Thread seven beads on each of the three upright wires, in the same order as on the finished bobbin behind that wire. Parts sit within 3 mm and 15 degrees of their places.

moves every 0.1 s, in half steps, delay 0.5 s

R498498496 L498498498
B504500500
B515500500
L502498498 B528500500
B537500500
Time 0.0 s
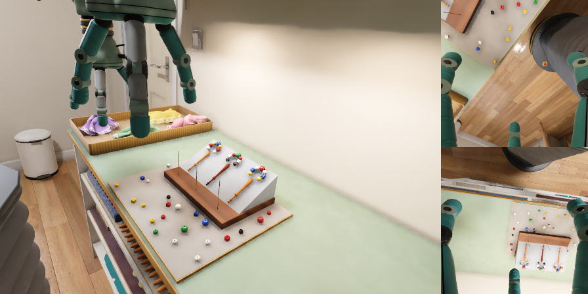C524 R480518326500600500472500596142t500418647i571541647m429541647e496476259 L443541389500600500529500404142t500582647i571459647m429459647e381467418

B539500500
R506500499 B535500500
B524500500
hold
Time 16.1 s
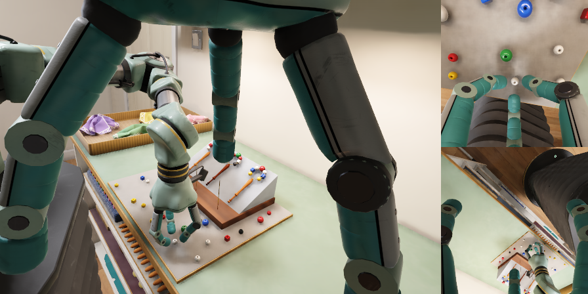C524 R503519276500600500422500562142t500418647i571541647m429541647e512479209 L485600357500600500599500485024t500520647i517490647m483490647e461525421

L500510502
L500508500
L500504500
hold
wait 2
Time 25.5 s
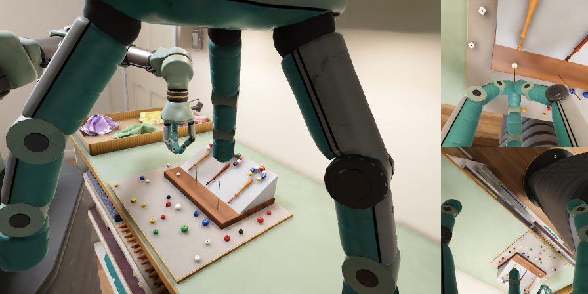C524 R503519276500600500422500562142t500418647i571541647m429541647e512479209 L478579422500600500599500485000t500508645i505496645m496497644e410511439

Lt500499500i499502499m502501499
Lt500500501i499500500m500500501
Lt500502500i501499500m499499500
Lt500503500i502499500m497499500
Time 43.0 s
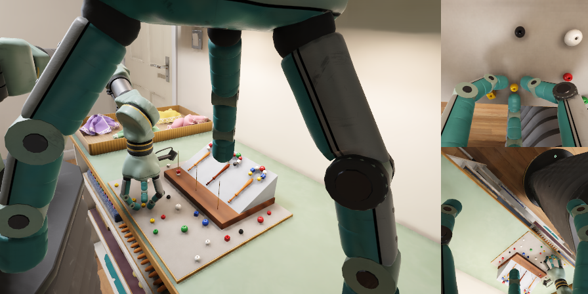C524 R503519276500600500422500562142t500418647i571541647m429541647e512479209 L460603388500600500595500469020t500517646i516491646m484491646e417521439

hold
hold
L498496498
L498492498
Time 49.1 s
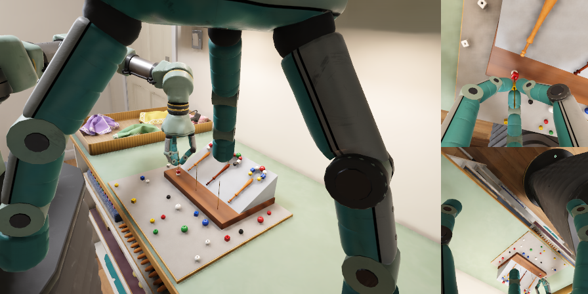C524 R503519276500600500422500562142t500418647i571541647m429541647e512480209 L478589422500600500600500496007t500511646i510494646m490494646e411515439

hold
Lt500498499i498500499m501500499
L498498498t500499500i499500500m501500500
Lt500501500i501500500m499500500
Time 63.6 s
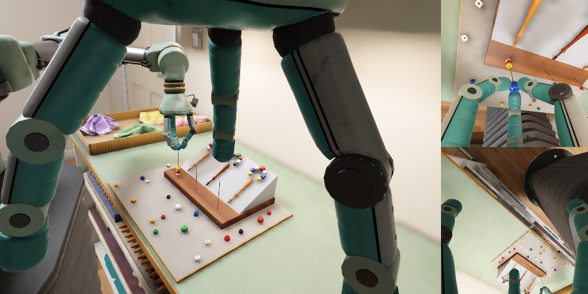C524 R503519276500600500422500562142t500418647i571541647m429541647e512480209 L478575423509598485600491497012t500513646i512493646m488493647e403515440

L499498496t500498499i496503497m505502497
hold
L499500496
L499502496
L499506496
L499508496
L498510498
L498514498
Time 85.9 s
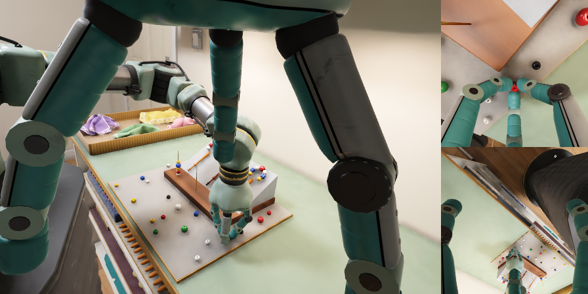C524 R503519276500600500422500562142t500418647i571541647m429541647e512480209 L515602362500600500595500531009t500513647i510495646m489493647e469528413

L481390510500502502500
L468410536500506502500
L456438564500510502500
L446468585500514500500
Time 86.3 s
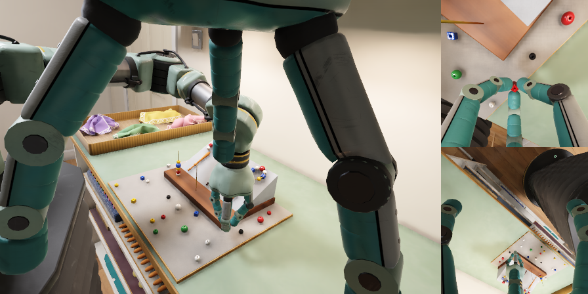C524 R503519276500600500422500562142t500418647i571541647m429541647e512480209 L515591362500600500595500531009t500513647i510495646m489493647e469521414

L443488594500514500500
L442498598500516500500t500496498i497501499m504505498
L442502600500514500500
L440502598500516500500
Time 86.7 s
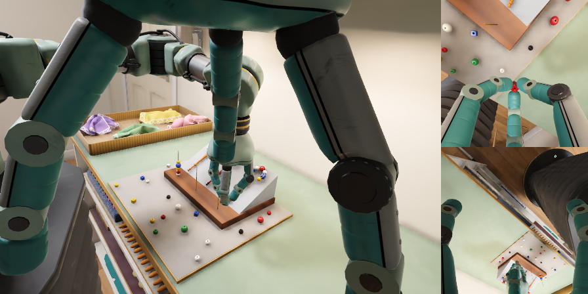C524 R503519276500600500422500562142t500418647i571541647m429541647e512480209 L511573364500600500596500529009t500513647i510495646m489493647e464509419

L440502596500516500500
L442502596500516500500
L442504596500514502500
L440502596500514502500
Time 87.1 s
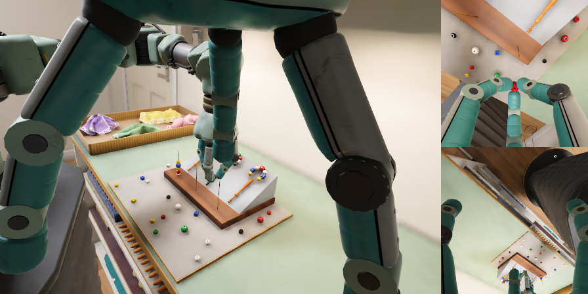C524 R503519276500600500422500562142t500418647i571541647m429541647e512480209 L504571378500600500597500522009t500513647i510494646m489493647e453508426

L437500593502514502500
L441496588502516500500
L446496579502516500500
L455498572500516500500
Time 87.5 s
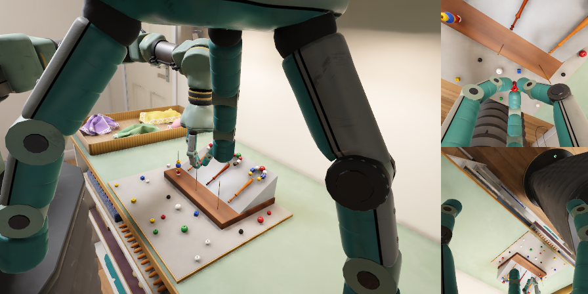C524 R503519276500600500422500562142t500418647i571541647m429541647e512480209 L494572396500600500599500512009t500512646i510494646m488494647e433509435

L464500563500514500500
L474508550
L480514537502506500500
L488514520m506504497e492502501
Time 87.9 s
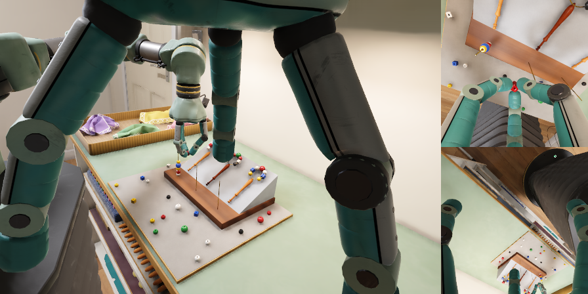C524 R503519276500600500422500562142t500418647i571541647m429541647e512480209 L484572411500600500600500504009t500512646i510494646m489494647e418510439

L495510509
L498504500
hold
hold
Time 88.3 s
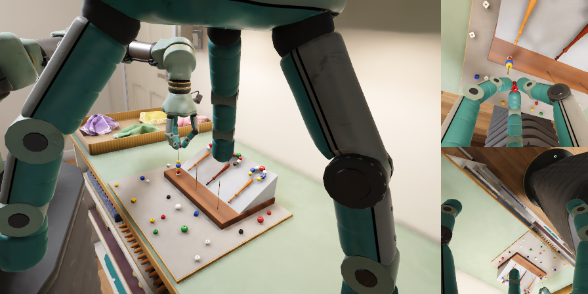C524 R503519276500600500422500562142t500418647i571541647m429541647e512480209 L479573421500600500600500497009t500512646i510494646m489494647e410512439

L498498496
hold
hold
hold
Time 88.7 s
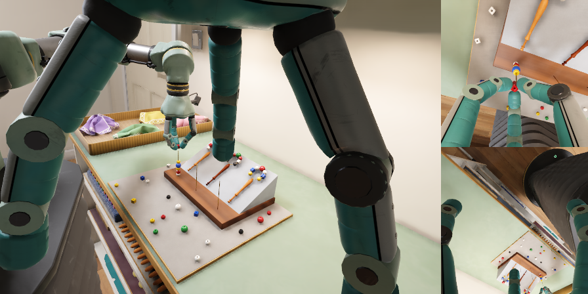C524 R503519276500600500422500562142t500418647i571541647m429541647e513479209 L478575423500600500600500496009t500512646i510494647m489494647e409512439

hold
hold
L499496496
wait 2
L501498496
L501500494
hold
L499500494
L499498496
hold
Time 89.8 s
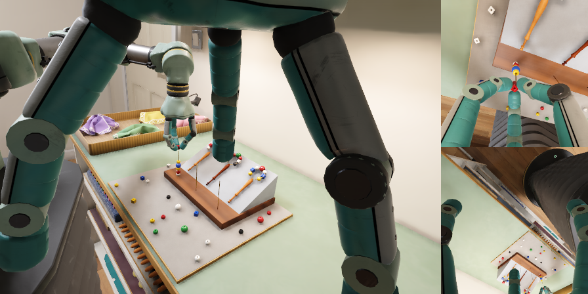C524 R503519276500600500422500562142t500418647i571541647m429541647e513479209 L478576423500600500600500496009t500512646i510494647m489493647e409512439

hold
hold
L498498498
hold
hold
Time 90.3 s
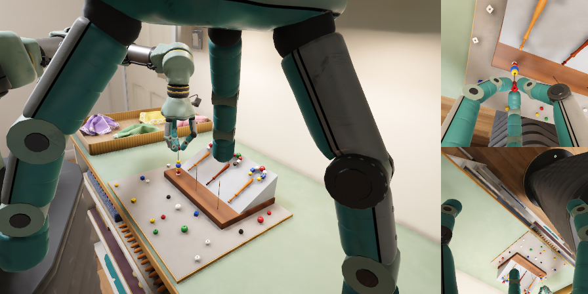C524 R503519276500600500422500562142t500418647i571541647m429541647e513479209 L478576423500600500600500496009t500512646i510494647m489493647e410512439

L498500496
Li498502499
L498504496
L498506498
L500510498
L500512498
L500516498
L498518498
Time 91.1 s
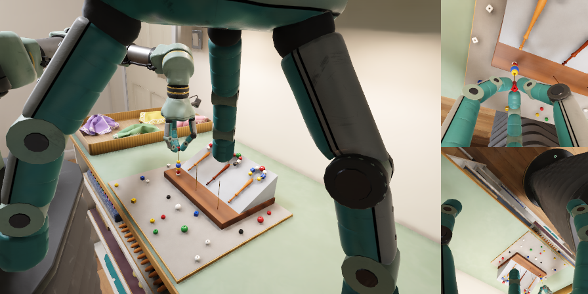C524 R503519276500600500422500562142t500418647i571541647m429541647e513479209 L478577422500600500600500496009t500512646i511494647m489494647e410512439

L500520500
L500520500
L502518498
L501514496
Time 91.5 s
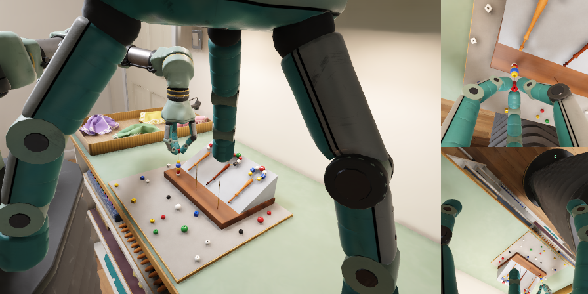C524 R503519276500600500422500562142t500418647i571541647m429541647e513479209 L478579422500600500600500496009t500512646i511495647m489494647e410513439

L501508496
hold
hold
hold
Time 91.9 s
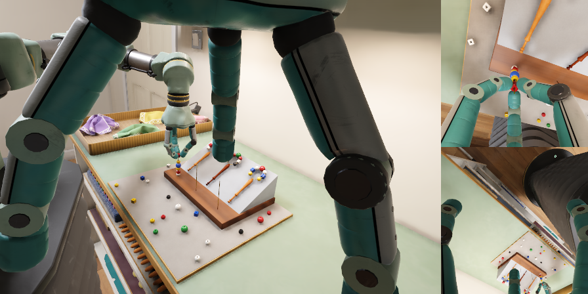C524 R503519276500600500422500562142t500418647i571541647m429541647e513479209 L478582423500600500600500496009t500512646i511495647m489493647e410514439

hold
Lt500498499i498501499m503502498
Lt500501500i499500500m501500500
Lt500502500i501499500m499499500
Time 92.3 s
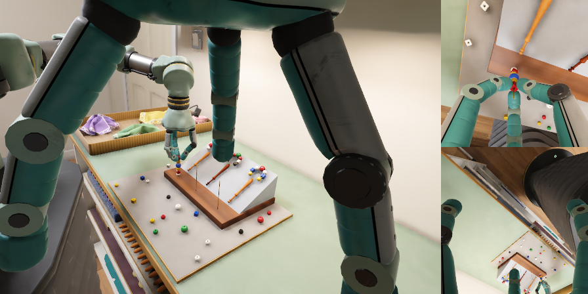C524 R503519276500600500422500562142t500418647i571541647m429541647e513479209 L478584422500600500600500496009t500512646i511494647m489493647e411515439

Lt500503500i503499500m497499500
Lt500504500i504498500m496499500
Lt500505500i505497500m495498500
Lm496498500
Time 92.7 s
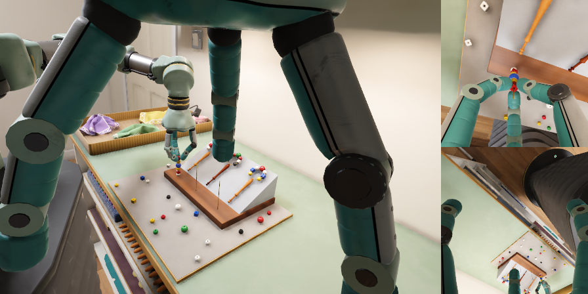C524 R503519276500600500422500562142t500418647i571541647m429541647e513479209 L478584422500600500600500496009t500512646i511494647m489493647e411515439

Lt500503500
hold
hold
L500496498
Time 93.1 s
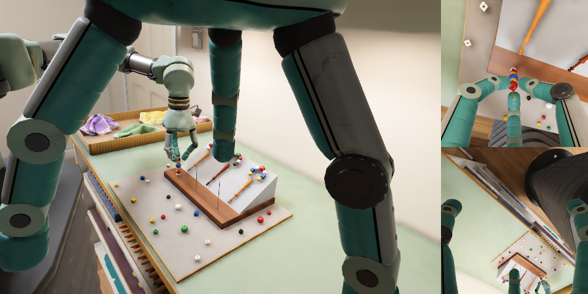C524 R503519276500600500422500562142t500418647i571541647m429541647e513479209 L479584422500600500600500496018t500517646i515492647m486491647e411515439

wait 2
L498490498
L496480499
L496464501
L492448499500502500500
L479436497500510500500
L461436491500518500500t500498500i498501499m502502499
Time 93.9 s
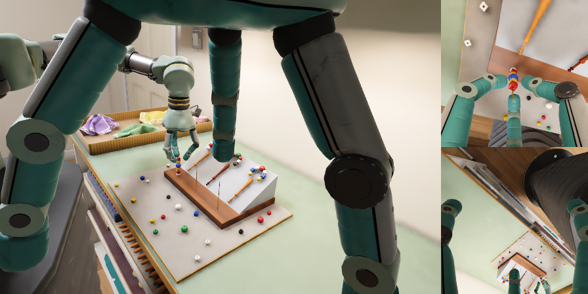C524 R503519276500600500422500562142t500418647i571541647m429541647e513479209 L479584422500600500600500496024t500519646i517490647m483490647e411515439

L434452486500528500500t500497499i494503498m505503498
L413476483500534500500t500498501i498501500m502501500
L401504480500538500500t500498500i496502499m503502499
L403530480500538502500t500501501i501499501m499500501
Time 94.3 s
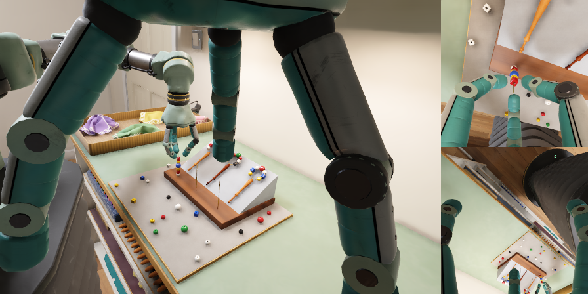C524 R503519276500600500422500562142t500418647i571541647m429541647e513479209 L478579423500600500600500496024t500519646i517490647m483490647e409513439

L423556482500538502500t500501500
L448578486500538502500t500501500
L473592491500538500500
L489596495498538500500
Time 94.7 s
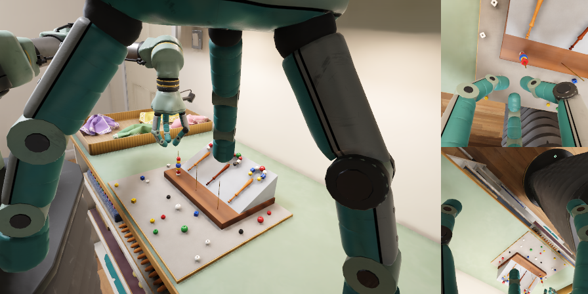C524 R503519276500600500422500562142t500418647i571541647m429541647e513479209 L470572421501600500599500483017t500517646i514492646m486492646e401513439

L498588496498532500500
L499574496500524500500
L499552496
L499534496
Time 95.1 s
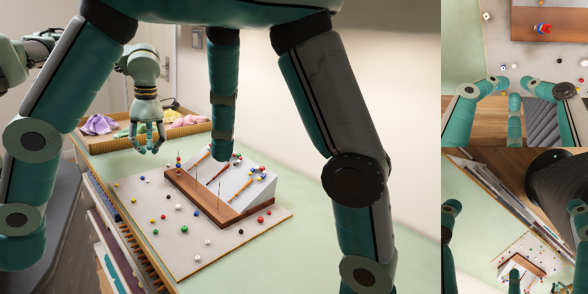C524 R503519276500600500422500562142t500418647i571541647m429541647e513479209 L456582419500600501592500460019t500518647i515491647m485492647e389517438

L499518496
hold
L500502498
hold
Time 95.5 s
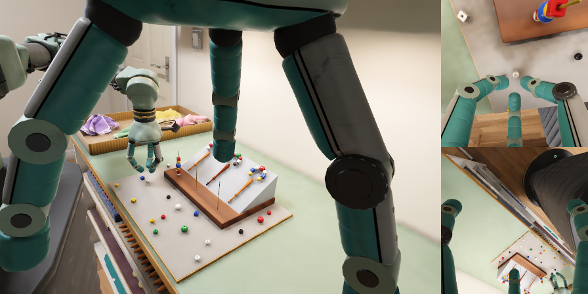C524 R503519276500600500422500562142t500418647i571541647m429541647e513479209 L456596419500600500583500445019t500518647i515491647m485492647e391519438

hold
hold
L499500496
L499504496
